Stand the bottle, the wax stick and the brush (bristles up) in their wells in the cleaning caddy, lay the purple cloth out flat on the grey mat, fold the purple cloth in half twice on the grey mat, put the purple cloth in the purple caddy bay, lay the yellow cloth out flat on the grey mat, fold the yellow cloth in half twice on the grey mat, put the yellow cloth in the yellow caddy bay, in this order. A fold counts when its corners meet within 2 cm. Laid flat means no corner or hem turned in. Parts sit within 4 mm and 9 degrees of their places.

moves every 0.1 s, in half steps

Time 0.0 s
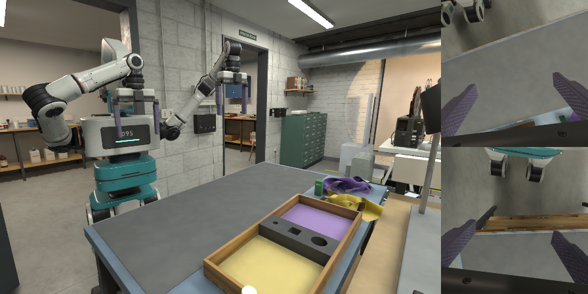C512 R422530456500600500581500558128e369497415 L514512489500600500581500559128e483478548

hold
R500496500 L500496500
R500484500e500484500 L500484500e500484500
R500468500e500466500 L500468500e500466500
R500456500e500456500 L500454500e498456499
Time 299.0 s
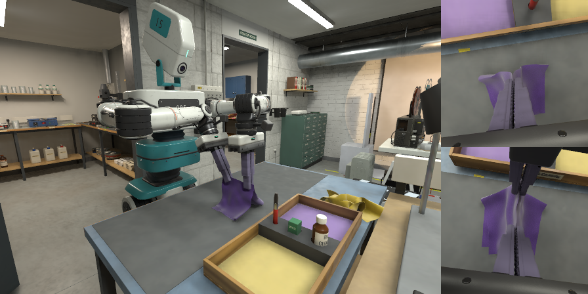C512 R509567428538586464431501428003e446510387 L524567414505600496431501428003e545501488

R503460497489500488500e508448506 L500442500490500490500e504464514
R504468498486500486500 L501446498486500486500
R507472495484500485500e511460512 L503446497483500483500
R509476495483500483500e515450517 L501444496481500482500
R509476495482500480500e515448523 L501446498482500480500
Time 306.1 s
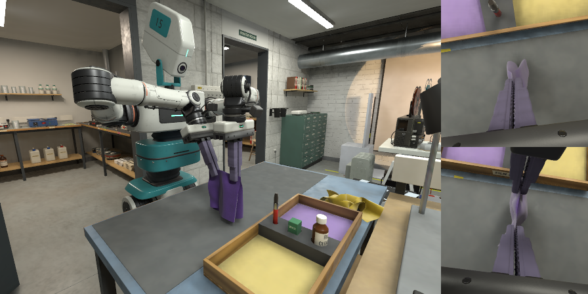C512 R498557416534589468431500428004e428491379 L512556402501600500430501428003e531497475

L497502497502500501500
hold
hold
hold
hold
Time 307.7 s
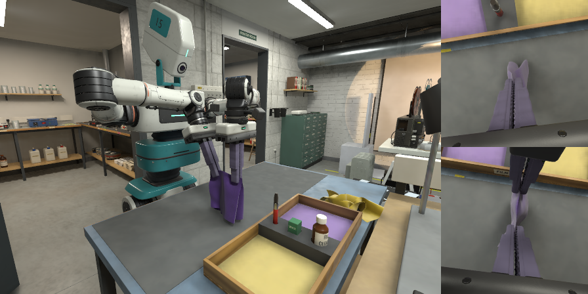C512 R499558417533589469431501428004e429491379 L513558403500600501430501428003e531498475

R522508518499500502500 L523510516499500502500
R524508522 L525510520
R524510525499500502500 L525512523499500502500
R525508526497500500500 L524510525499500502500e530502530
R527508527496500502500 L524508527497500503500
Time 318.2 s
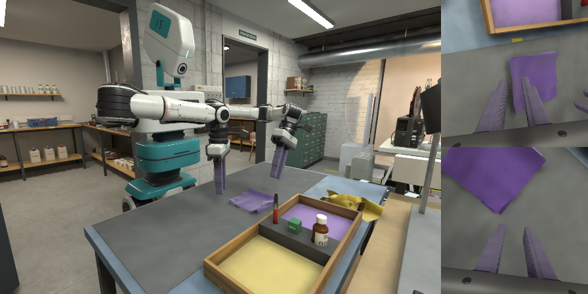C512 R501576428503600501475502403030e441500384 L553570443471591470437458434024e562515538

R533522532497482503503
R529524528500484500500
R522524523501488498500
R513522513501492498496 L500500500
R506518505
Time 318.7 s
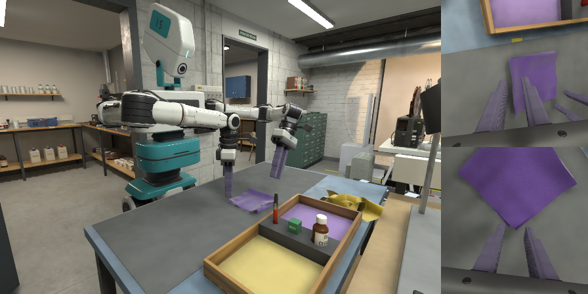C512 R509583435500600501490501401033e450504390 L553570443471591470437458434024e562515538

R503514503
R502508501498500499506
hold
R500500500500500500500
hold
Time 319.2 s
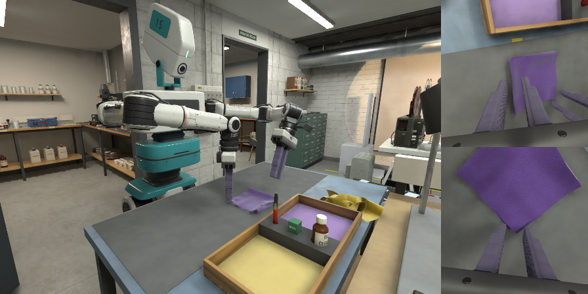C512 R509585436501600500490500400029e450505390 L553570443471591470437458434024e562515538

hold
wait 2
R500502500
R501506498
R503510500
R503510503
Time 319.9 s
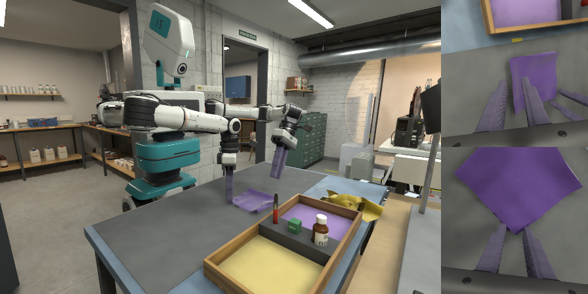C512 R509586436500600500490500400029e450506390 L553570443471591470437458434024e562515538

R502510501
R502510501
R500510500
R500508500
R501508498
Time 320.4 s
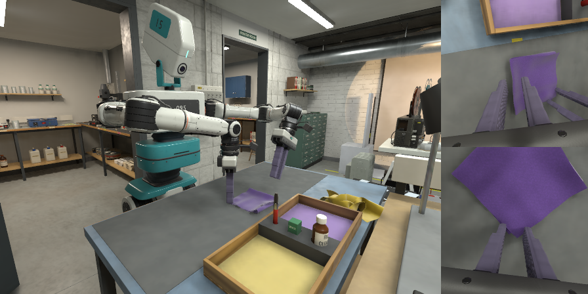C512 R510589436500600500490501400029e451507391 L553570443471591470437458434024e562515538

R501508498
R500506500
R500500500
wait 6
R500502500
R500504500
hold
hold
hold
R500504500500500500497
hold
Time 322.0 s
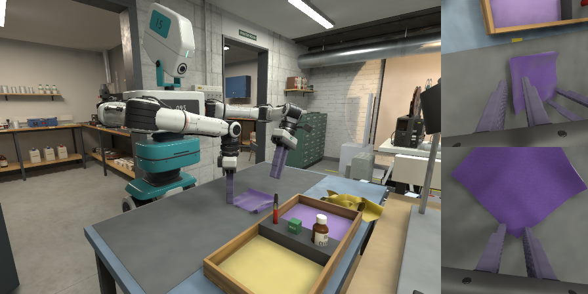C512 R510589436501600500490500400029e451507391 L553570443471591470437458434024e562515538

hold
R498502499502500501508
R498504499502500501497
R500504500
hold
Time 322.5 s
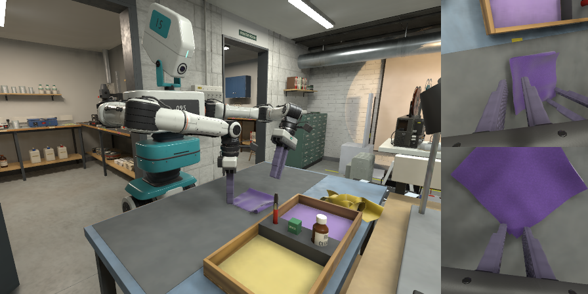C512 R510589436501600501490501400027e451507390 L553570443471591470437458434024e562515538

R500504500499500502508
hold
R498504499500500500497
hold
hold
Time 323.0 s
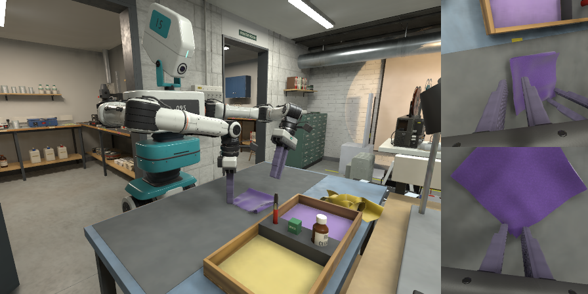C512 R510589436501600500490500400023e451507391 L553570443471591470437458434024e562515538

R500504500500500500496
hold
R500502500502500501497
hold
R498504499500500500497
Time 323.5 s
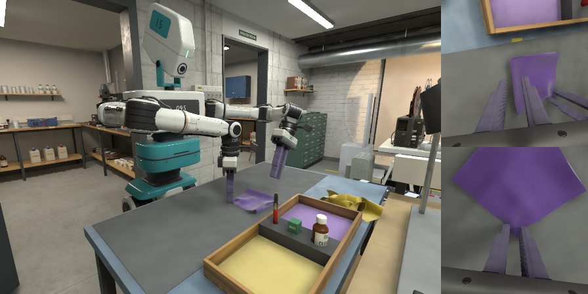C512 R510589436501600501490501400014e451507391 L553570443471591470437458434024e562515538

hold
R499504502499500502497
hold
hold
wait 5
R498500499
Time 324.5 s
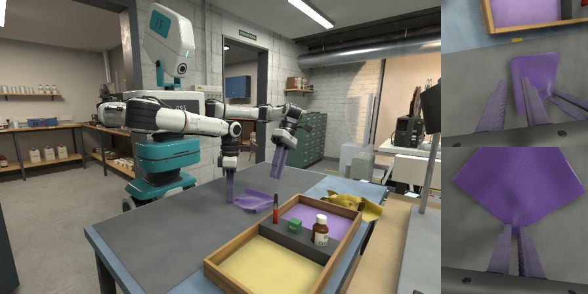C512 R510589436500600500490500400012e451507391 L553570443471591470437458434024e562515538

R498496499
R500486500
R499478502
R497472500501502498500
R495468496504504495500
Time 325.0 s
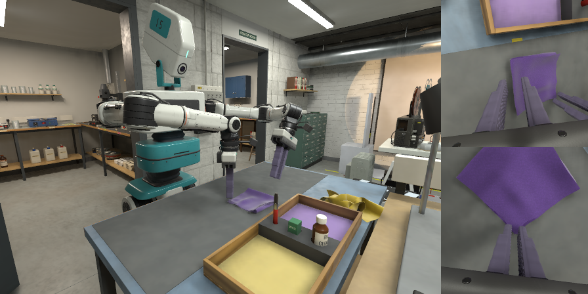C512 R509585436501600500490500401011e450505390 L553570443471591470437458434024e562515538

R489468491505508491500
R482472488504512485500
R476474485507516482500
R471476482509520479500
R471480479509520476500
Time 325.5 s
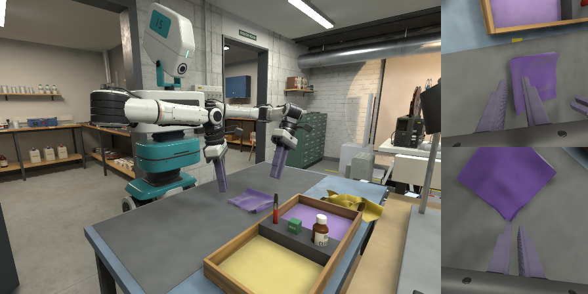C512 R503576431518598506476510403011e436502381 L553570443471591470437458434024e562515538

R469484478509520476500
R468492476512522479500
R466498478511522480500
R466502475511522480500
R466504475512522479500
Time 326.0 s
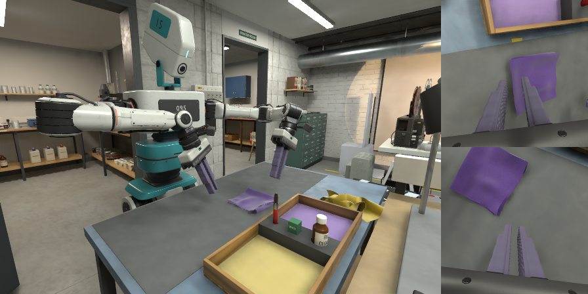C512 R494575425540591509460526412011e411506373 L553570443471591470437458434024e562515538

R467504474510520478500
R469504472511520480500
R471502476510520482500
R474502481508516484500
R482502488506510489500
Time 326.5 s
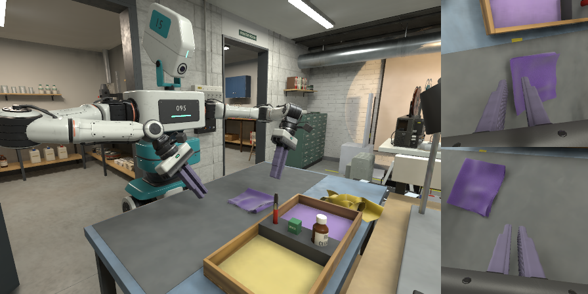C512 R487575419557582509452541422011e385512374 L553570443471591470437458434024e562515538

R491502492502506494500
R497500497501504498500
hold
R501500498500500500500
hold
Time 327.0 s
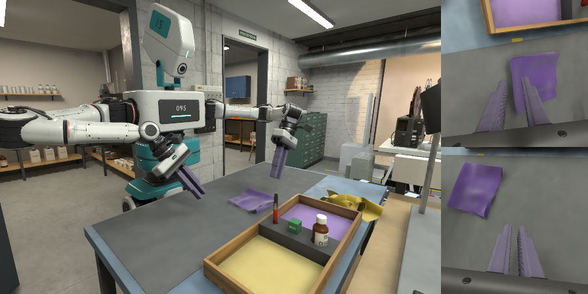C512 R486575418559580508451544425011e381513375 L553570443471591470437458434024e562515538

hold
L497500495501500498500
L494502488504500495500
L489504478509500492500
L484504469513500487500
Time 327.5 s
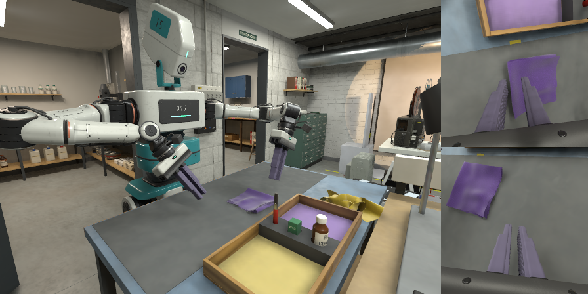C512 R486575418559580508451543425011e381513375 L551570440475593474435464432024e562514534

L476506460515500484500
L474510456517500483500
L474510453517500483500
L474508453517500483500
L473510457514502486500
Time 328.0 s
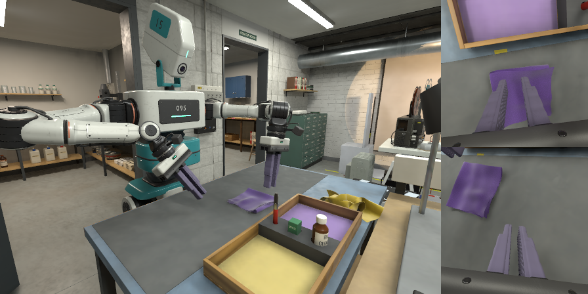C512 R486575418559580508451543425011e381513375 L543573427490599490431486429024e558510511

L473512463512504489500
L477514465509504489500e473490442
L478516470508504491500
L480518471506506492500
L481520476505504494500
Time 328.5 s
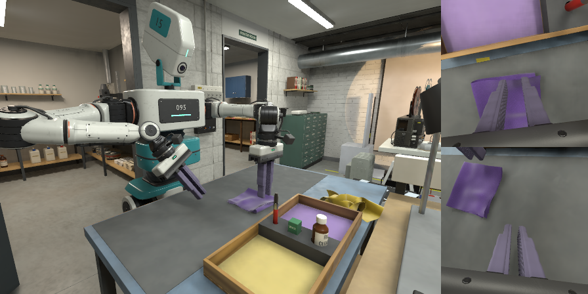C512 R486575418559580508451544425011e381513375 L538577419498600499428498431024e550509495

L485518483504502495500
L493520489
L498518496
L498514499
L500510500
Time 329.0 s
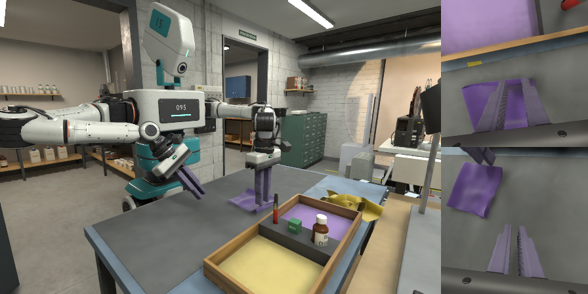C512 R486575418559580508451544424011e381513375 L536582417500600500427500432024e547511491

L501508498
hold
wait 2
L500500500
L500504500
L500506500
